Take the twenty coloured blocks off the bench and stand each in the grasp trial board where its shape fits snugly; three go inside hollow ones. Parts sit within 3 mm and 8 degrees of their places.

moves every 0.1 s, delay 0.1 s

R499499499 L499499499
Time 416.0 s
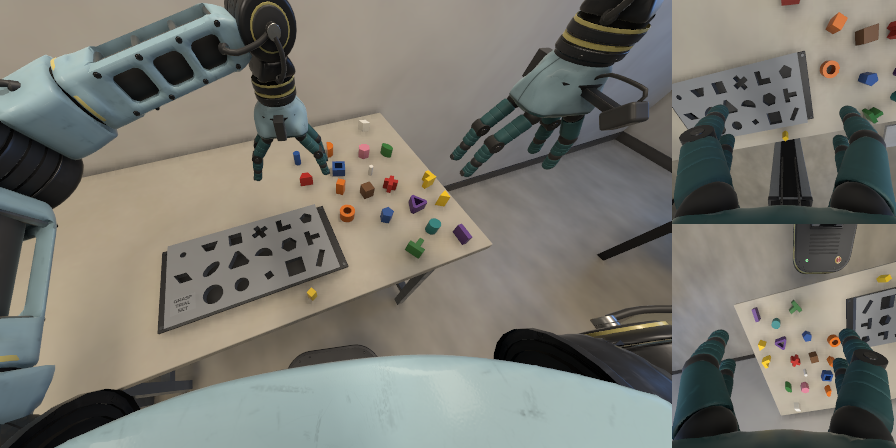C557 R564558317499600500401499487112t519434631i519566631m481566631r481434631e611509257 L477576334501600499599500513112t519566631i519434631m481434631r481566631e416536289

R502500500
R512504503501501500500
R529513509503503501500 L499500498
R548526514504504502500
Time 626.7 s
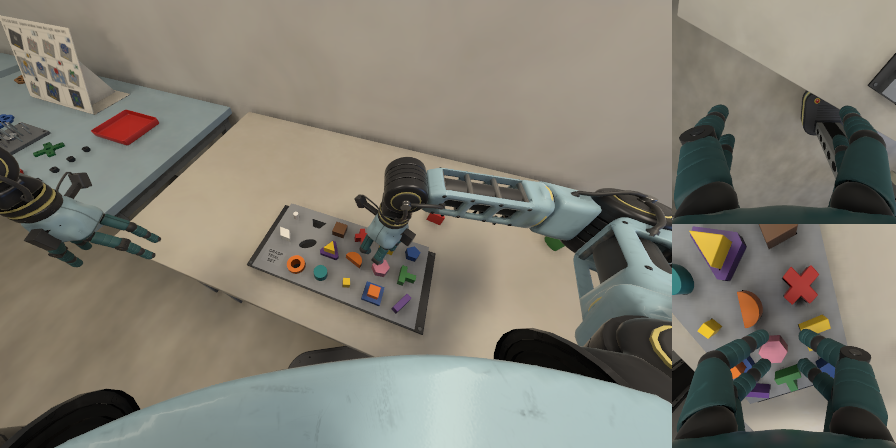C557 R529620311500600501571499571030t519477630i519523631m481523630r481477631e603568290 L390598298501600499599499513112t519566631i519434631m481434631r481566631e372549224

R584502510500513499500
R583499508500514499500
R582498507500515499500
R580498507500515499500
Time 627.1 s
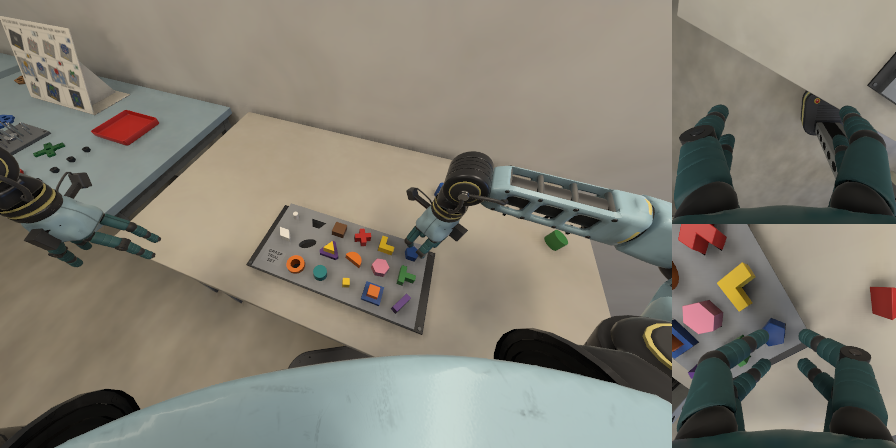C557 R556621315501600500580500560030t519477630i519523631m481523630r481477631e619559271 L390598298501600499599499513112t519566631i519434631m481434631r481566631e372549224

R579499508500515499500
R578500510500516499500
R579500510500516499500
R579500509500516499500
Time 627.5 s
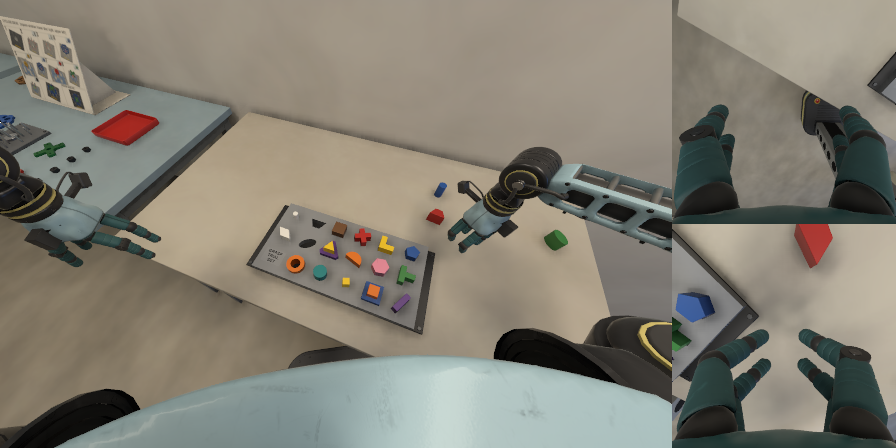C557 R583621318501600500589500545030t519477630i519523631m481523630r481477631e625550256 L390598298501600499599499513112t519566631i519434631m481434631r481566631e372549224

R579498507501515499500
R578498505501515499500e502495485
R577498504501514499500
R576499504500513499500
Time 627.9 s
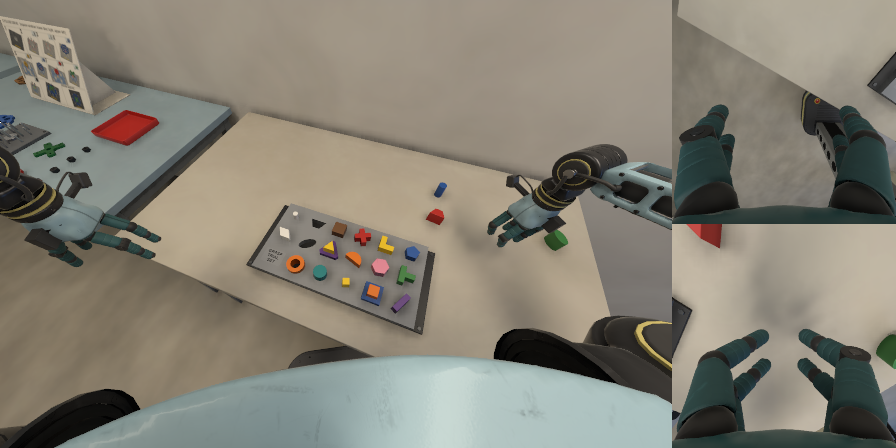C557 R612621321501600499597500526030t519477630i519523631m481523630r481477631e626546248 L390598298501600499599499513112t519566631i519434631m481434631r481566631e371549224

R576500506500512499500
R575502508500511499500
R569504508501509499500
R560507507501507499500
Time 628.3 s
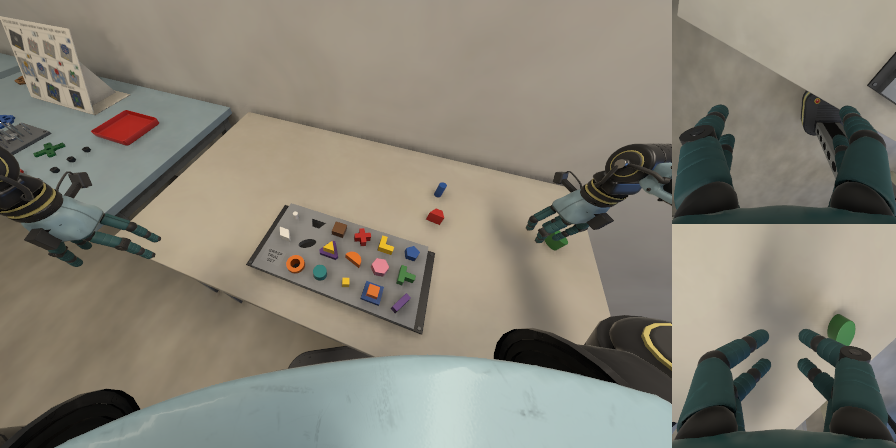C557 R634621323500600499599500514030t519477630i519523631m481523630r481477631e625547250 L390598299501600499599499513112t519566631i519434631m481434631r481566631e371549224

R544510505500505499500
R529512503
R515511502
R507509501
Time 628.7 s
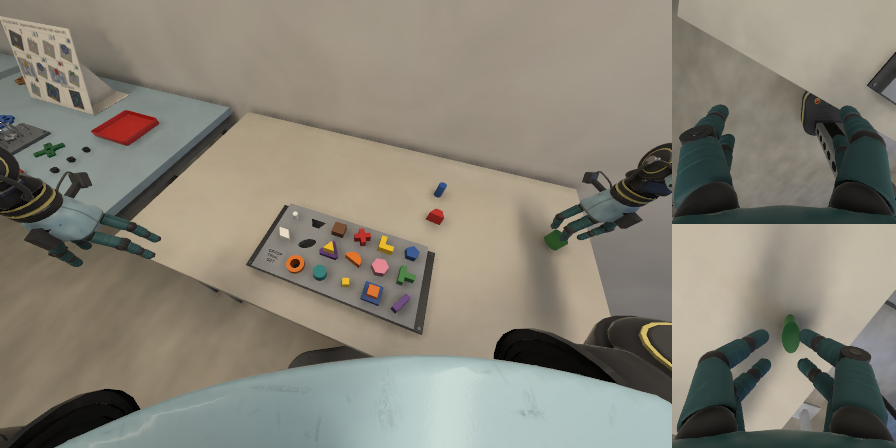C557 R651624325500600499600500507030t519477630i519523631m481523630r481477631e624550256 L390598298501600499599500513112t519566631i519434631m481434631r481566631e371549224

hold
R500502499501500499500
hold
hold
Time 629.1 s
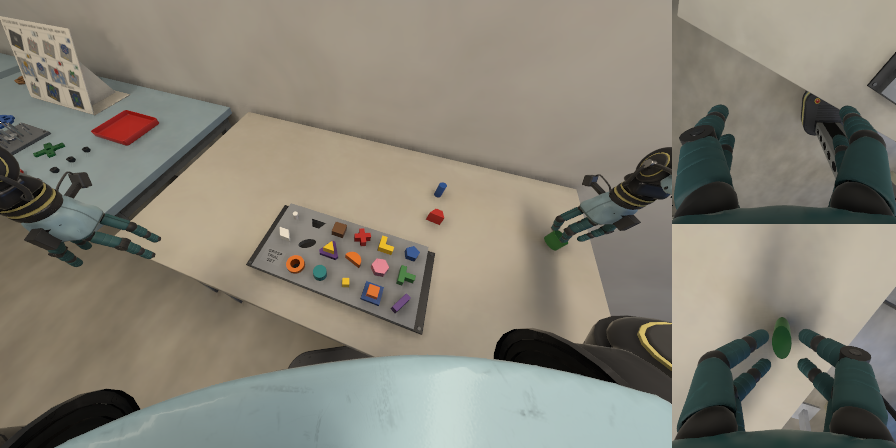C557 R653626326501600499600500506030t519477630i519523631m481523630r481477631e624552257 L390598298501600499599500513112t519566631i519434631m481434631r481566631e371549224

hold
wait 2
R498499499
hold
R498499499
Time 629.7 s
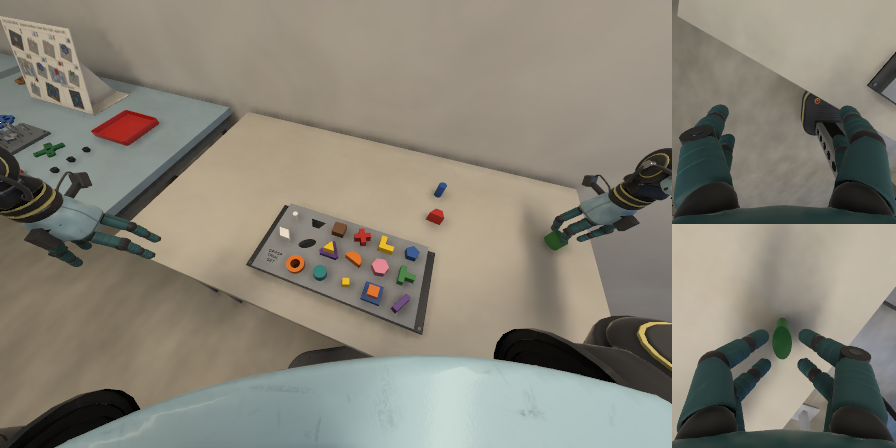C557 R653626326501600500600499506030t519477630i519523631m481523630r481477631e624551257 L390598298501600499599500513112t519566631i519434631m481434631r481566631e371549224

hold
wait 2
R499501499
R499504499500499500500
R499509498
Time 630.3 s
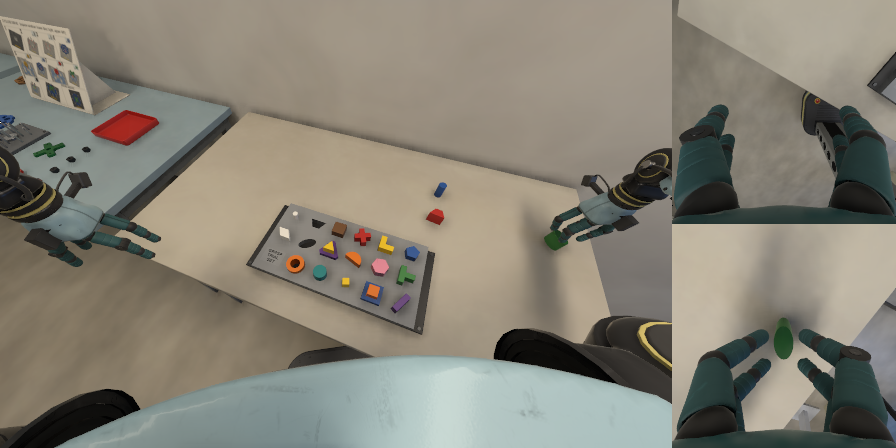C557 R653626326501600500600499506030t519477630i519523631m481523630r481477631e624551257 L390598298501600499599500513112t519566631i519434631m481434631r481566631e371549224

R499513498
R499514499
R499512499
hold
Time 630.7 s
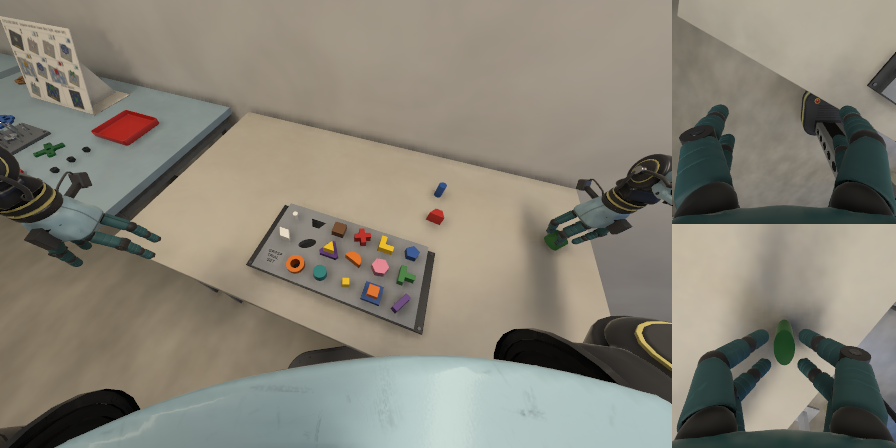C557 R653630325501600500600499507030t519477630i519523631m481523630r481477631e624552258 L390598298501600499599500513112t519566631i519434631m481434631r481566631e371549224

hold
R500500499
hold
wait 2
Rt500511500i500488500m500489500r500511500
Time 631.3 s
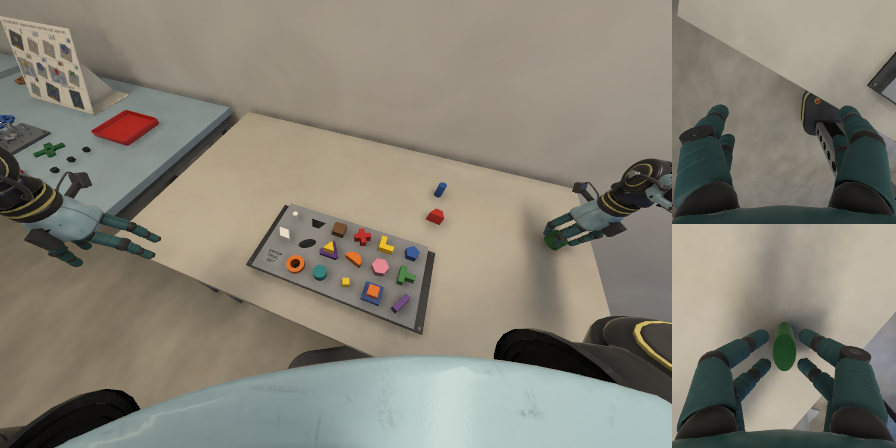C557 R653632325501600500600499507030t519477630i519523631m481523630r481477631e624553258 L390598298501600499599500513112t519566631i519434631m481434631r481566631e371549224

hold
Rt500511500i500489500m500489500r500511500
Rt500501500i500498500m500496500r500504500
Rt500502499i500495498m500497499r500503499
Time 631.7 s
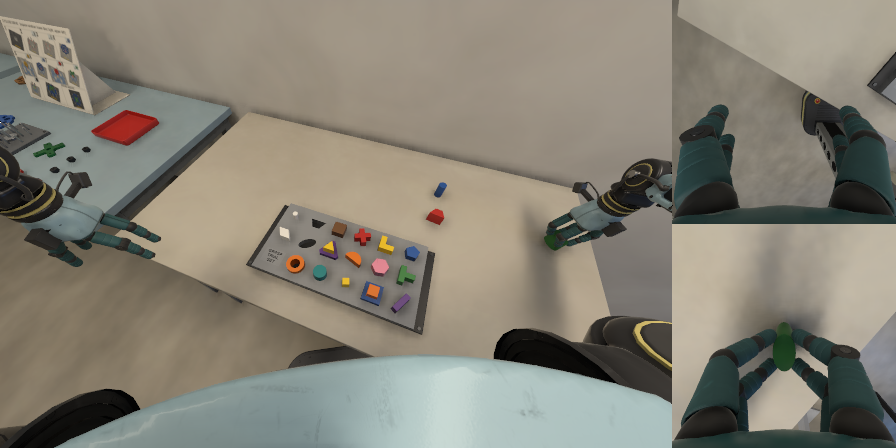C557 R653632325501600500600499507014t519485631i519516632m481515631r481485631e624553258 L390598298501600499599500513112t519566631i519434631m481434631r481566631e371549224

Rt500506497i500488495m500491496r500509496
Rt500510495i500482492m500485493r500515493
Rt500510496r500515493
hold
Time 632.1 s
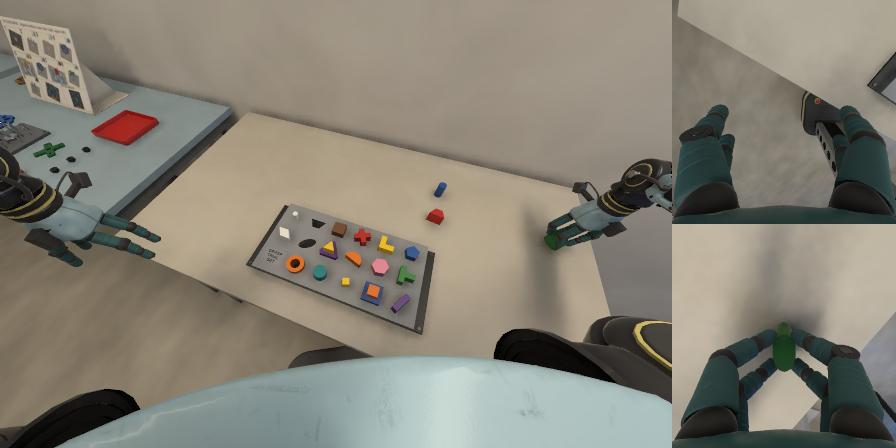C557 R653632325501600500600499507012t519486630i519514631m481514630r481486631e624553258 L390598298501600499599500513112t519566631i519434631m481434631r481566631e371549224

R499498499
R499492499
R499481499
R492469499500499500500
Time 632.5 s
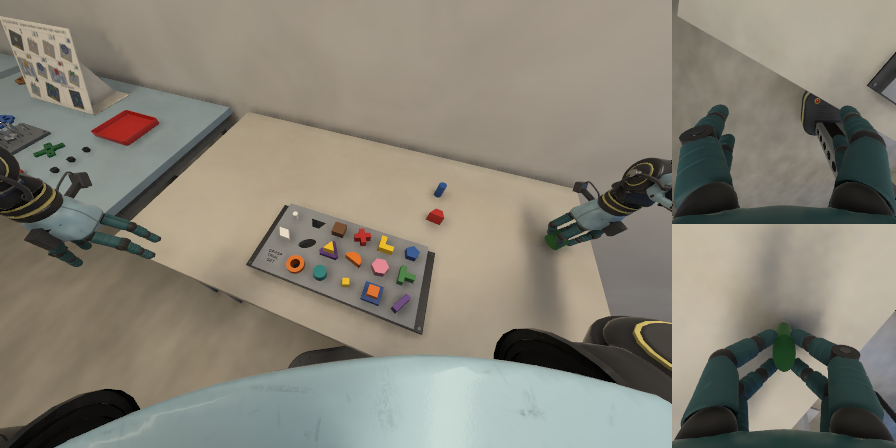C557 R653631325501600500600499507012t519486630i519514631m481514630r481486630e624552258 L390598298501600499599500513112t519566631i519434631m481434631r481566631e371549224

R481459499500497500500
R462459499500493500500
R440468498500489500500
R425480498499484500500
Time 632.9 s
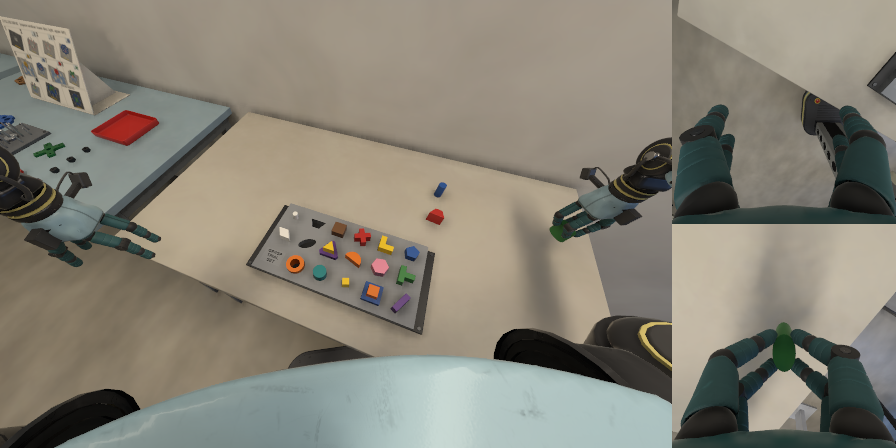C557 R645619326501600500599499512012t519486630i519514631m481514630r481486630e625549253 L390598298500600499599500513112t519566631i519434631m481434631r481566631e371549224

R417489498499481501500
R416495499499478501500
R416498500500476501500
R415500500500474501500
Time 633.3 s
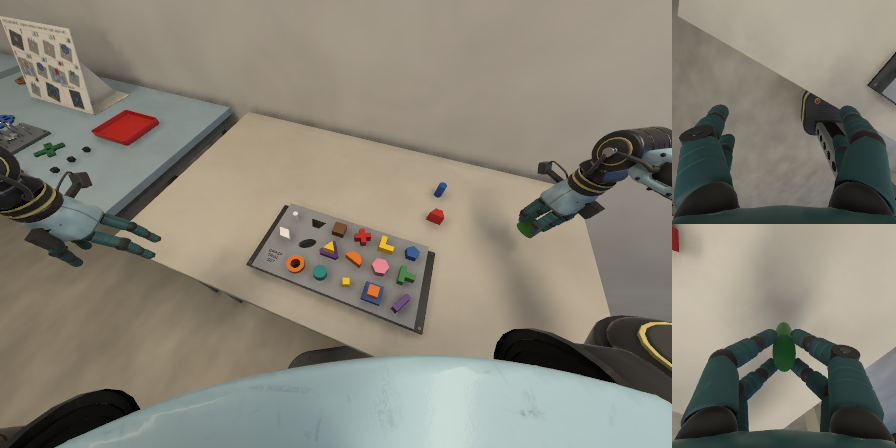C557 R619615326502600500594498533012t519486630i519514631m481514630r481486630e625546250 L390598298501600499599500513112t519566631i519434631m481434631r481566631e371549224

R413501500500473501500
R412500499499472501500
R412499497499471501500
R413498496499470501500e488521542
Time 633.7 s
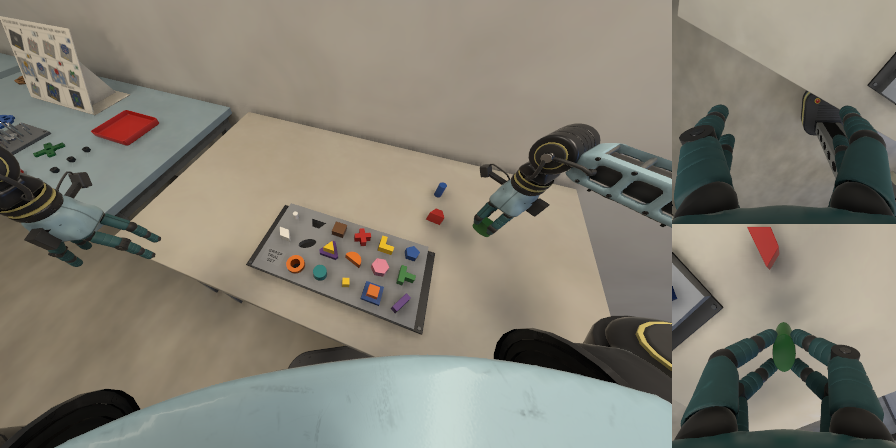C557 R590615326502600500580498560012t519486630i519514631m481514630r481486630e624550256 L390598298500600499599500513112t519566631i519434631m481434631r481566631e371549224

R414498495500469501500
R413497495500469501500
R413496495500469501500
R413497495500469501500
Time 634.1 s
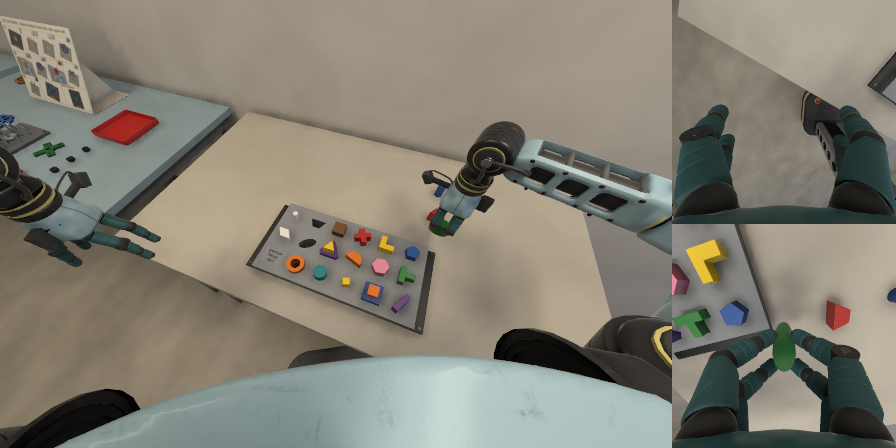C557 R561614325502600500554499584012t519486630i519514631m481514630r481486630e619557271 L390598298500600499599500513112t519566631i519434631m481434631r481566631e372549224

R414499495500470501500
R415501495500471501500t499508497i500486494m500489495r500512495
R415501494500472501500i500484493m500487494r500513494
R415501494500473501500t499509497m500486494r500514494
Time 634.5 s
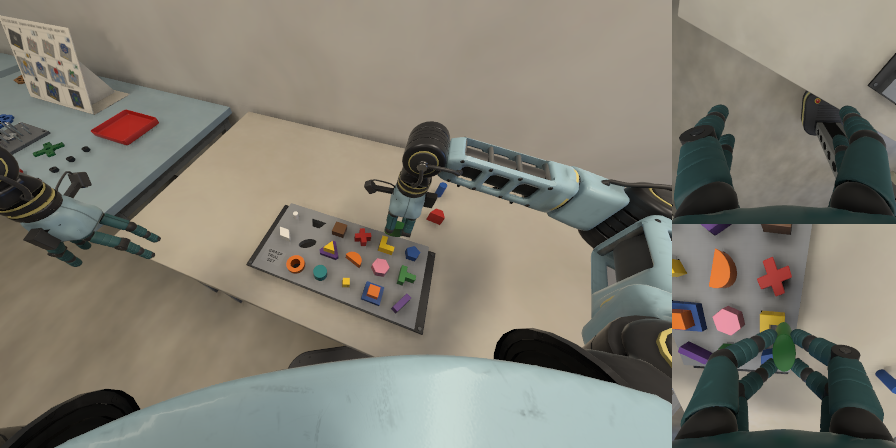C557 R533614323502600500522499597012t519486630i519514631m481514630r481486630e604564290 L390598298500600499599500513112t519566631i519434631m481434631r481566631e372549224

R416499494500475501500
R416500495500477501500
R415502496501479501500
R420509497501482501500
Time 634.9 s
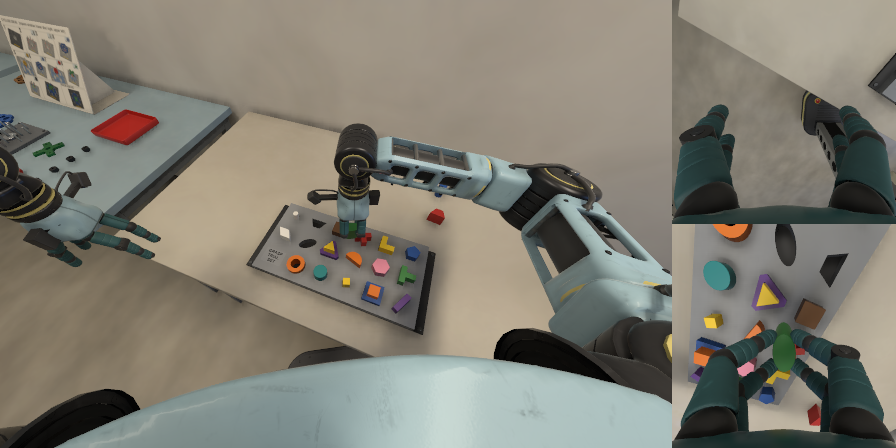C557 R504615322502600500494500600012t519486630i519514631m481514630r481487630e581568304 L390598298500600499599500513112t519566631i519434631m481434631r481566631e372549223

R430517499501485502500
R447522500501490502500
R468524500501494502500
R485520500
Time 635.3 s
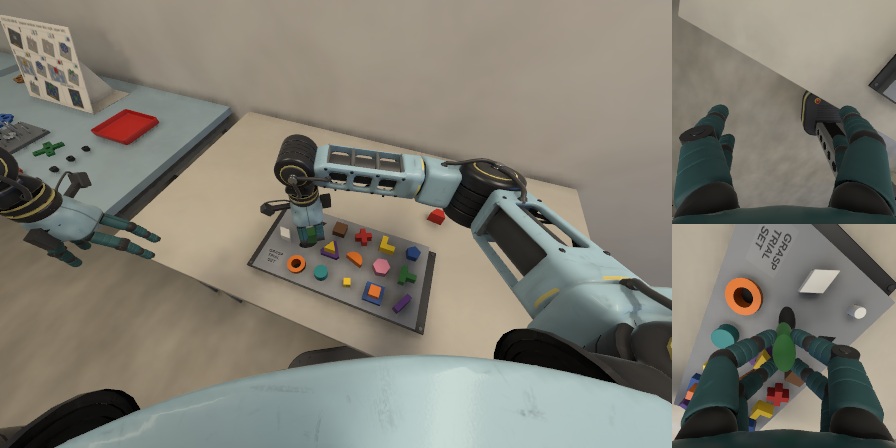C557 R482620321502600500477500597012t519486630i519514631m481514630r481487630e559569308 L390598298501600499599499513112t519566631i519434631m481434631r481566631e372549223

R496515500
R500509500
Rt500508497i500486494m500488495r500511495
Rt500506498i500488496m500491497r500509497
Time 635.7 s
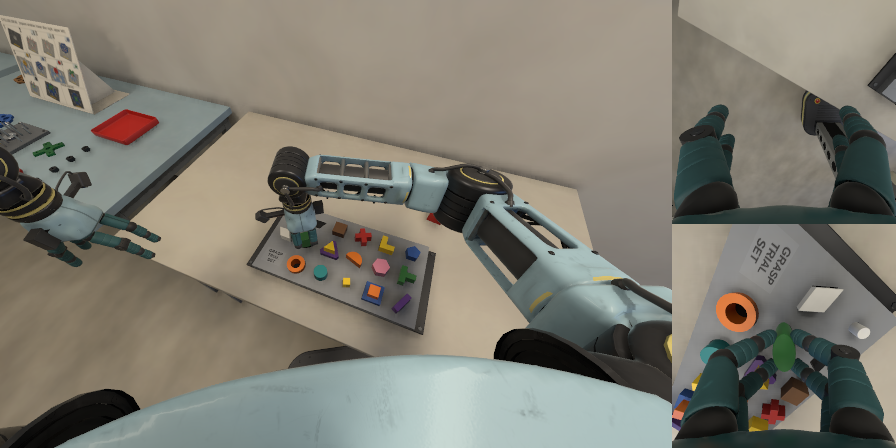C557 R479625321501600501476499597012t519486630i519514631m481514630r481487630e554571307 L390598298501600499599499513112t519566631i519434631m481434631r481566631e372549223

hold
hold
Ri500488495
hold
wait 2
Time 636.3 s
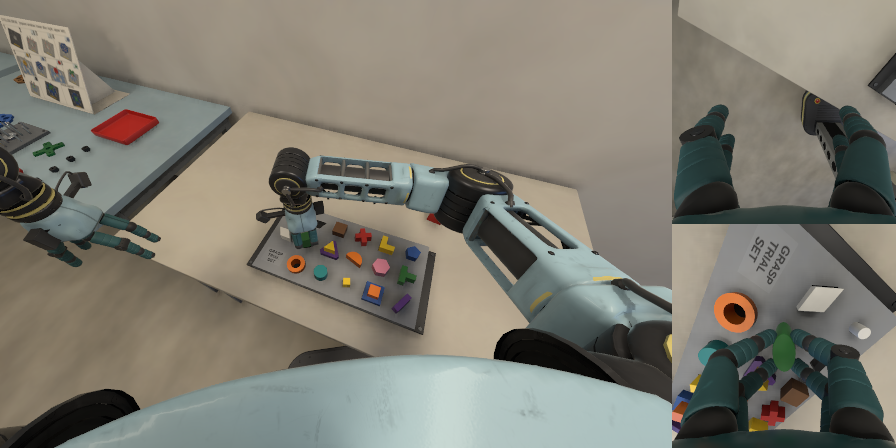C557 R479625321500600501476499597013t519485630i519514631m481514630r481486631e555571307 L390598298501600499599499513112t519566631i519434631m481434631r481566631e372549223

hold
R503499499
hold
hold
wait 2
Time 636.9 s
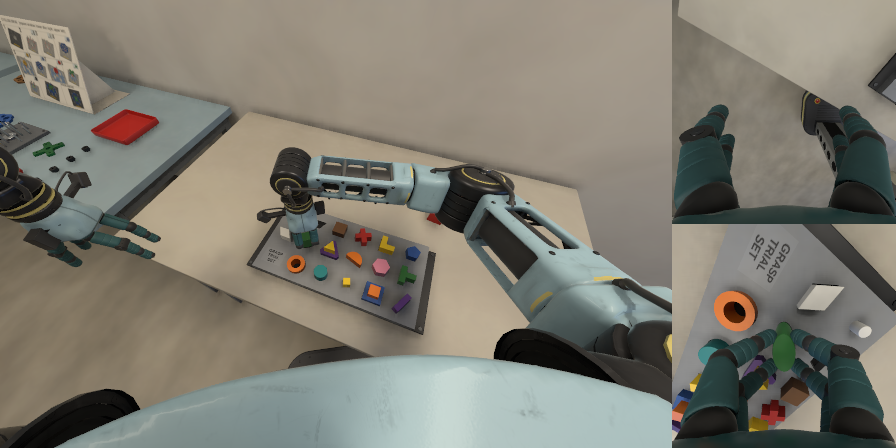C557 R480625321500600501476499597013t519485630i519514631m481514630r481486631e555571307 L390598298501600499599499513112t519566631i519434631m481434631r481566631e372549223

R502500499500501500500
R502501499
R502503499
R501505499500501500500
R501504499
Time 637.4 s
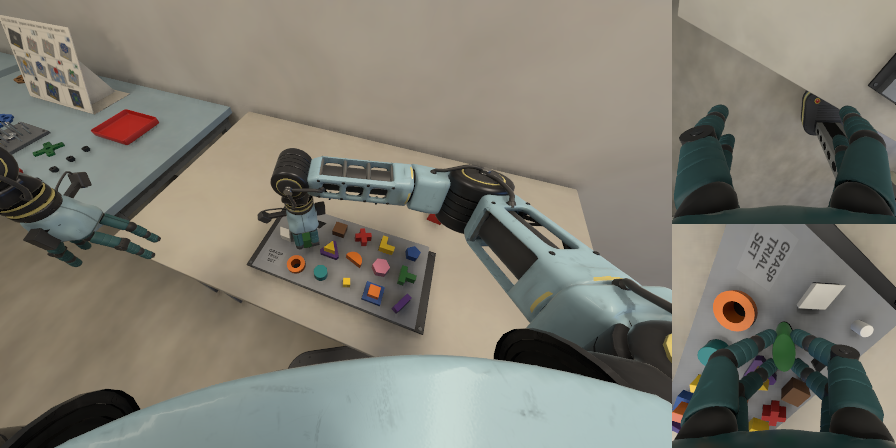C557 R480626321501600501477499597013t519485630i519514631m481514630r481486631e555572307 L390598298501600499599499513112t519566631i519434631m481434631r481566631e372549223

hold
hold
R501500499
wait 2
R501503499
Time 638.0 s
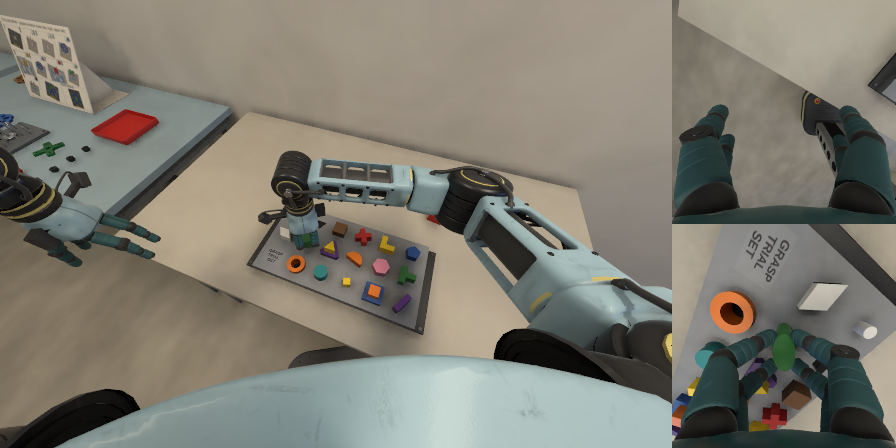C557 R480627321501600501477499597013t519485630i519514631m481514630r481486631e555572307 L390598298501600499599499513112t519566631i519434631m481434631r481566631e372549223

R501506500
R501508500
R501507500
R501505500
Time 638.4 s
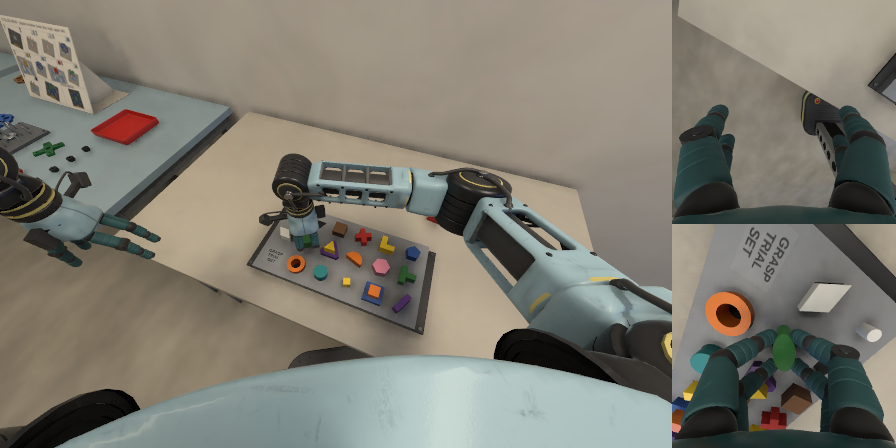C557 R480629322501600501477499597013t519485630i519514631m481514630r481486631e555573307 L390598298501600499599499513112t519566631i519434631m481434631r481566631e372549223

hold
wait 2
R501499499t500505498i500491496m500493497r500507497
R501498499t500502499i500497499m500498499r500502499
Rt500499500i500501500m500501500r500499500
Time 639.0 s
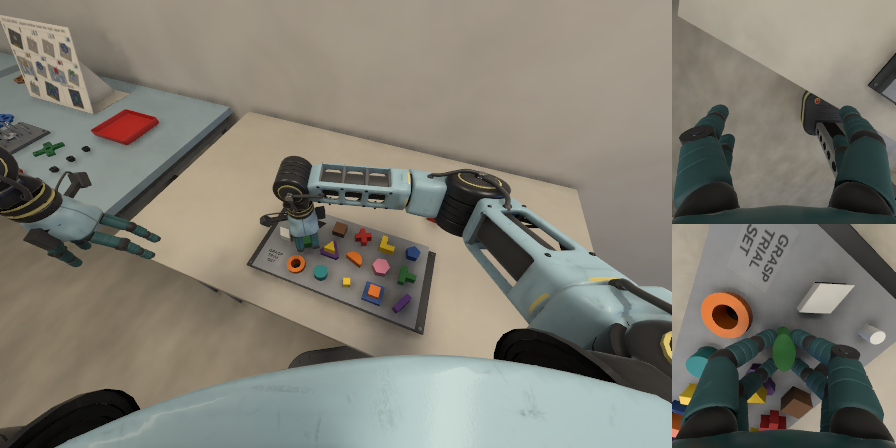C557 R480630322501600501477499597013t519485630i519514631m481514630r481486631e555573307 L390598298501600499599499513112t519566631i519434631m481434631r481566631e372549223

R502497499t500497500i500503500m500503500r500497500
R502497499t500495500i500505500m500505500r500495500
R502495499r500496500
R503488500i500504500r500497500
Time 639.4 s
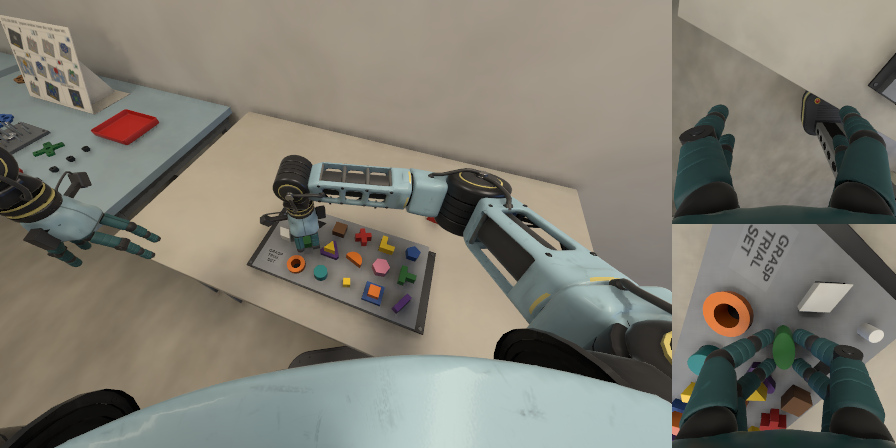C557 R480629322501600501477499597020t519482631i519518631m481518630r481482631e555573307 L390598298501600499599499513112t519566631i519434631m481434631r481566631e372549224

R507479501500501500500r500498500
R521471505500503500500
R538470508500506500500m500501501
R556477512500509500500t500499501
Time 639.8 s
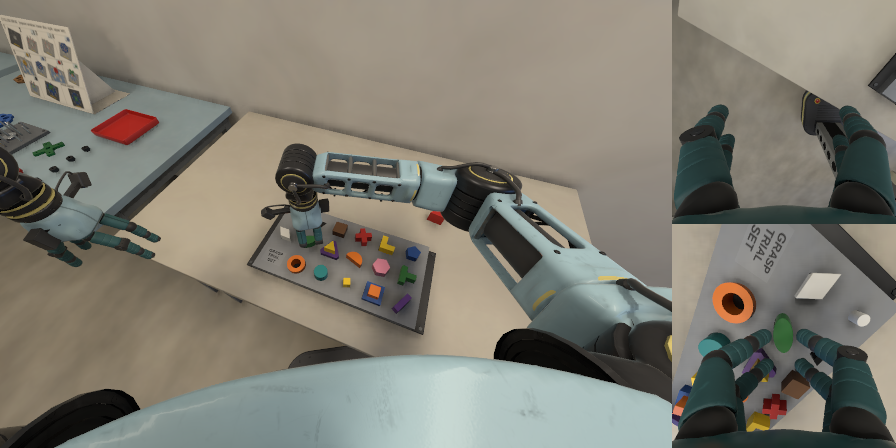C557 R484623323500600501479499598025t519480631i519521631m481520630r481480631e558571307 L390598298501600499599499513112t519566631i519434631m481434631r481566631e372549223

R569487514500512500500
R576494514499515500500r500499500
R579498513499518499500
R579499512499519499500
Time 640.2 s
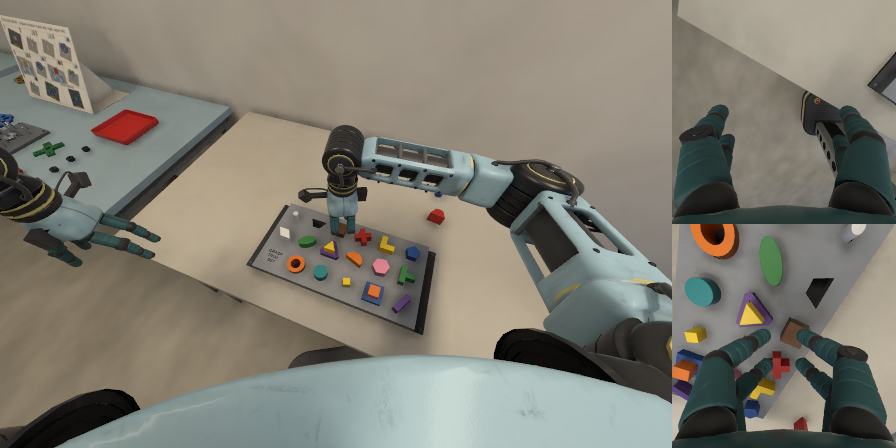C557 R505618328500600502493498600026t519479631i519521631m481521631r481479631e576568306 L390598298501600499599499513112t519566631i519434631m481434631r481566631e372549223

R579499512499520499500
R580499513499521499500
R582499515500521499500
R583498516500520499500
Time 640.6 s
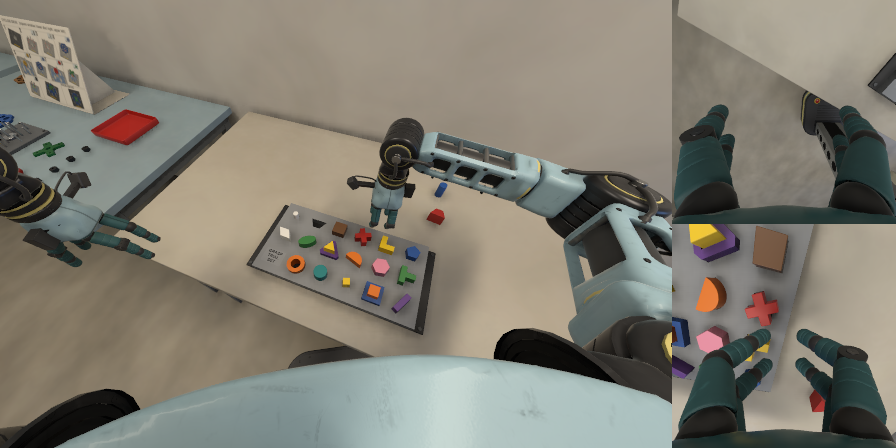C557 R531618332500600501516499599026t519479631i519521631m481521631r481479631e596566297 L390598298501600499599499513112t519566631i519434631m481434631r481566631e372549223

R583496516500520499500
R581498515500518499500
R577502515500517499500
R568508515500513499500
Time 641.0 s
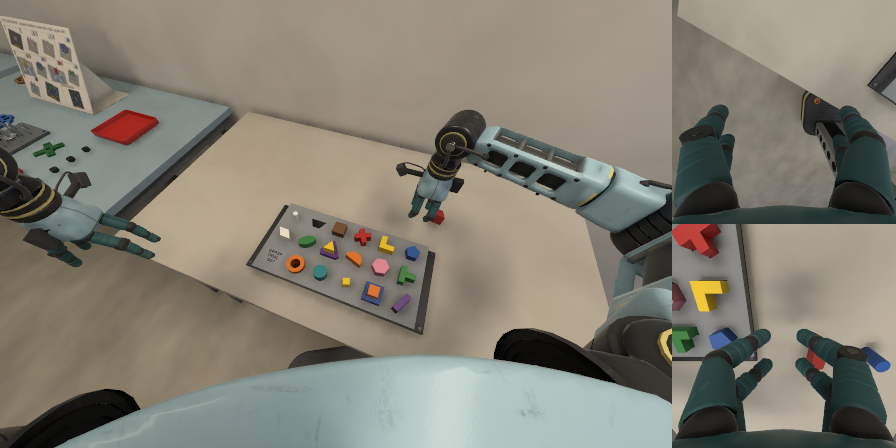C557 R558617338500600501537499593026t519479631i519521631m481521631r481479631e610562284 L390598298501600499599499513112t519566631i519434631m481434631r481566631e372549223

R558513514500510499500
R542517510500506500500
R527519506500504499500
R514516503
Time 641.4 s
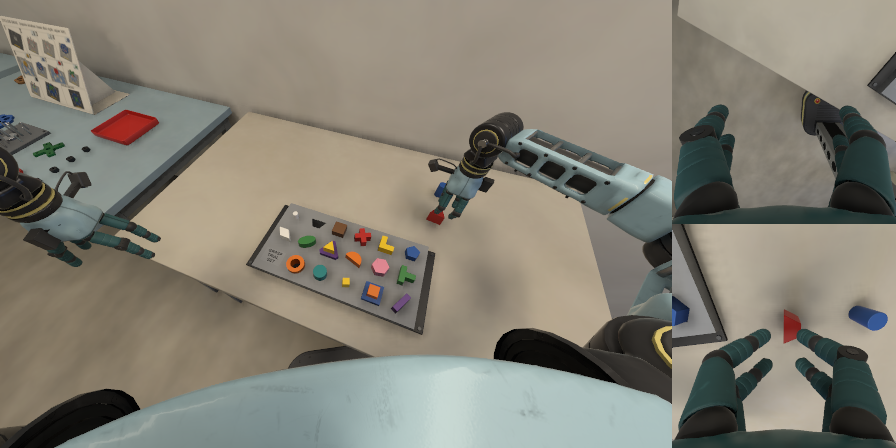C557 R576621343500600500548500588026t519479631i519521631m481521631r481479631e615560277 L390598298501600499599499513112t519566631i519434631m481434631r481566631e371549224

R506511501501501499500
hold
hold
hold
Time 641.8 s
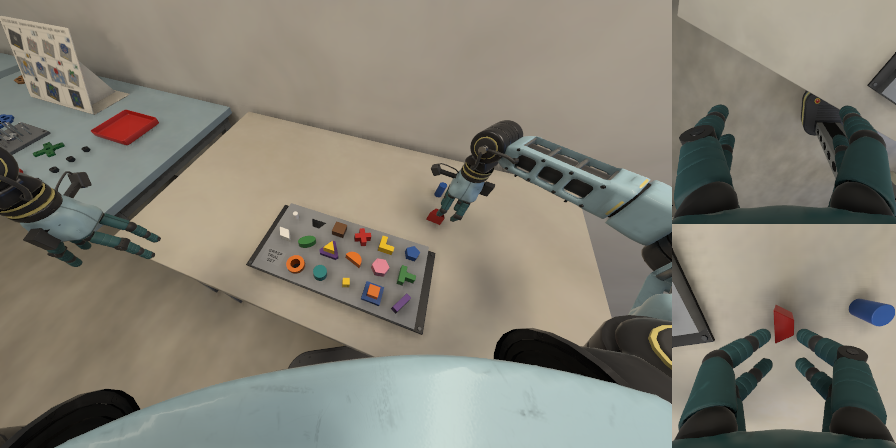C557 R578625344501600500549499587026t519479631i519521631m481521631r481479631e616561277 L390598298501600499599499513112t519566631i519434631m481434631r481566631e372549224

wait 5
R499500499
hold
hold
hold
R501502499t500495500i500505500m500505500r500495501
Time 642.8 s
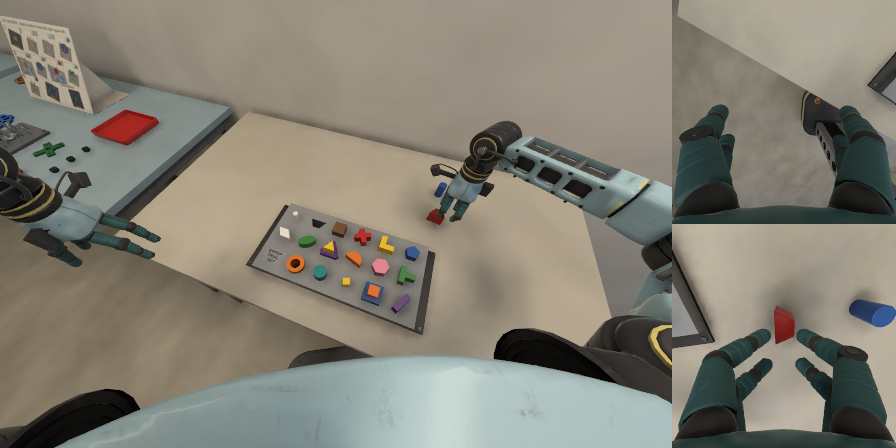C557 R578625344501600501549499587026t519479631i519521631m481521631r481479631e615561277 L390598298501600499599499513112t519566631i519434631m481434631r481566631e372549224

R501506499r500495501
R500511499i500505500r500495500
R500514500
R500514500
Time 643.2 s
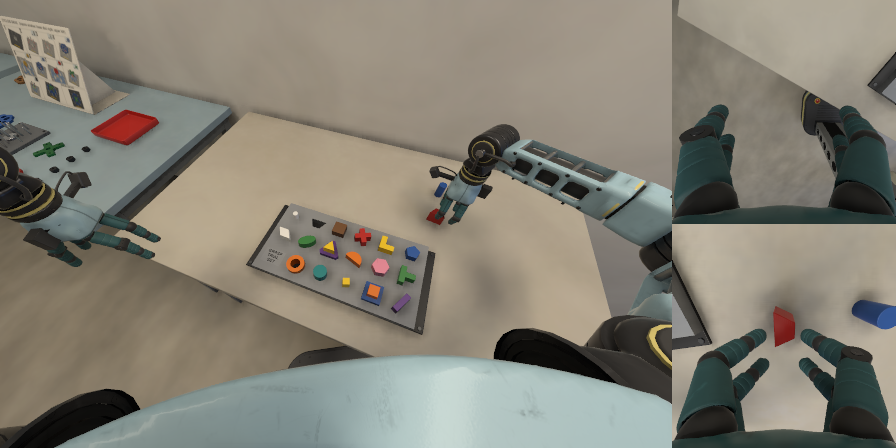C557 R578628344501600500549499587036t519474632i519526631m481526631r481474631e615562277 L390598298501600499599499513112t519566631i519434631m481434631r481566631e372549224

R500512500
R500508499
hold
hold
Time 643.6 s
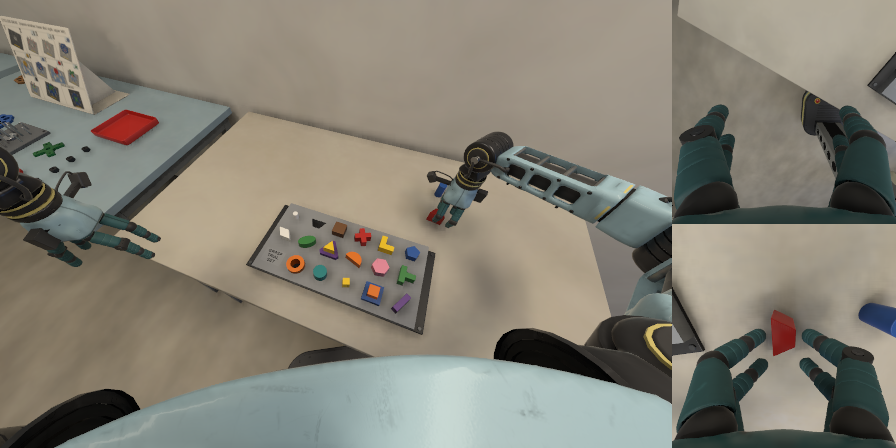C557 R578632344501600501549499587037t519474632i519526631m481526631r481473631e615563278 L390598298501600499599499513112t519566631i519434631m481434631r481566631e372549224

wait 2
Rt500512500i500488500m500488500r500512500
hold
R500500499t500506500i500491500m500495500r500509500
Rt499504498i500493498m500493498r500506498
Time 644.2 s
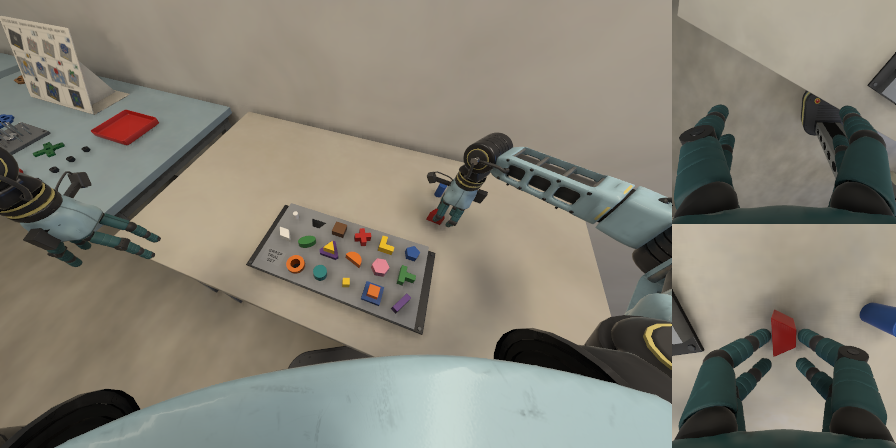C557 R578632344501600501549499587021t519482632i519519632m481517632r481482631e615563278 L390598298501600499599499513112t519566631i519434631m481434631r481566631e372549224

Rt499508496i500488495m500490495r500509496
Rt500512495i500483493m500484493r500513494
hold
R501499499t500511496i500482493r500508497
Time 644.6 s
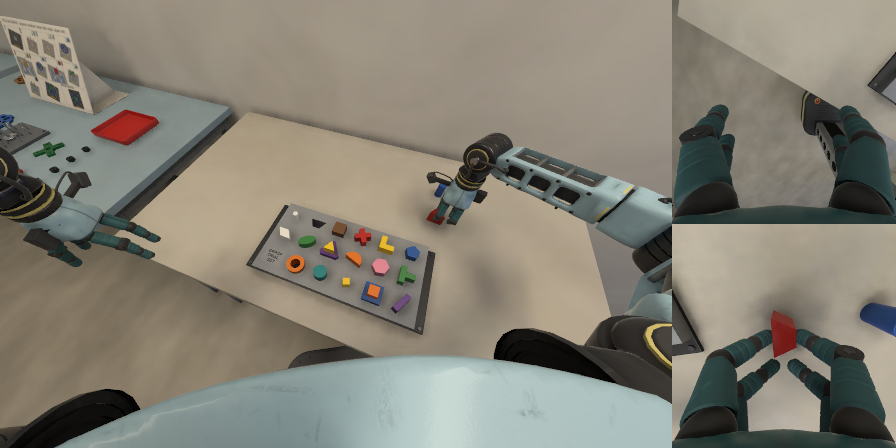C557 R578632344501600501549499587019t518483631i519518631m481509628r481490628e615563278 L390598298501600499599500513112t519566631i519434631m481434631r481566631e372549224

R501493499m500495498
R500483498
R492471498500504500500
R479461498500511500500
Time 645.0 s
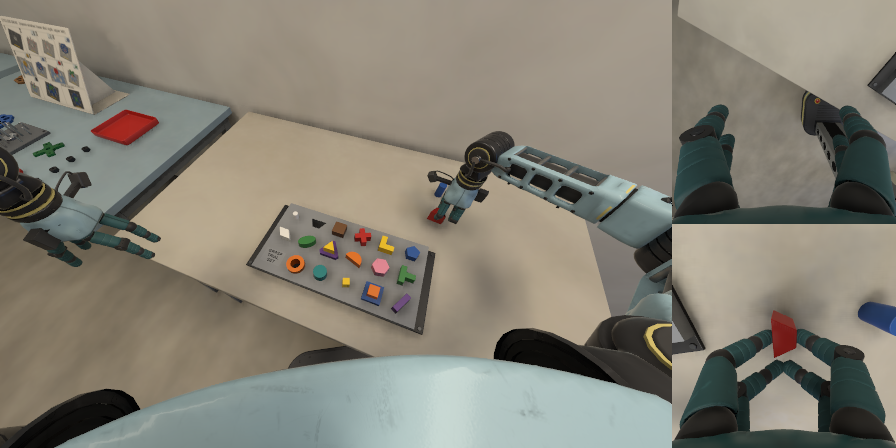C557 R578630344501600501549499587019t518483631i519518631m481506627r481493627e615562277 L390598298501600499599500513112t519566631i519434631m481434631r481566631e372549223

R464462499500521500500
R452472499500532500500
R446483500500540500500
R446493500500544501500
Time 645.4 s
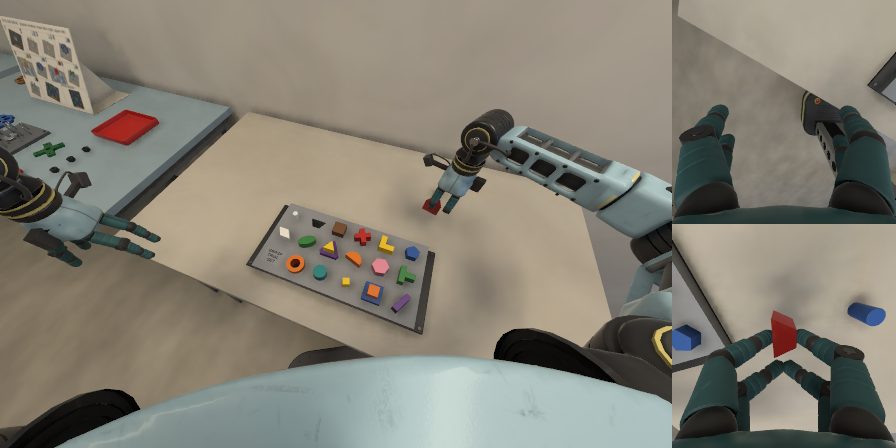C557 R568619343502600501565498576019t518483631i519518631m481506627r481493627e613561281 L390598298501600499599500513112t519566631i519434631m481434631r481566631e371549224

R448497498500546501500e477506525
R452498496500546501500
R455498495500546500500
R456499495500546500500
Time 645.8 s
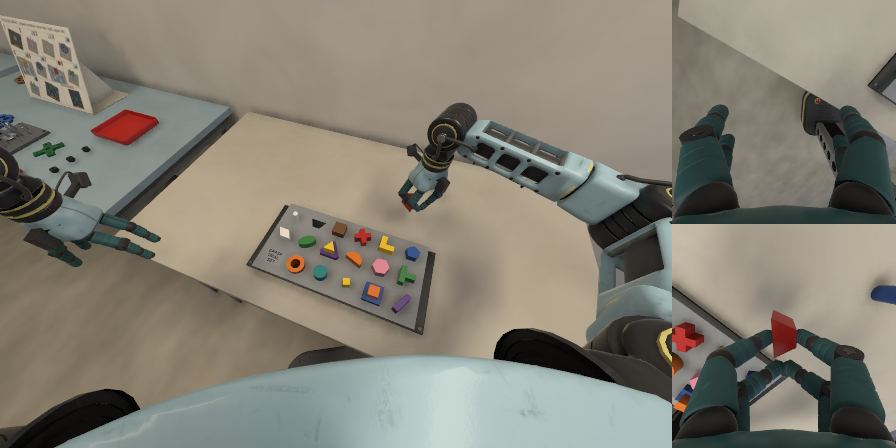C557 R551617343501600500594499534019t518483631i519518631m481506627r481493627e606564289 L390598298501600499599500513112t519566631i519434631m481434631r481566631e372549223

R456500496500546500500
R456499496500546501500
R456499497501546501500
R457498496501546501500
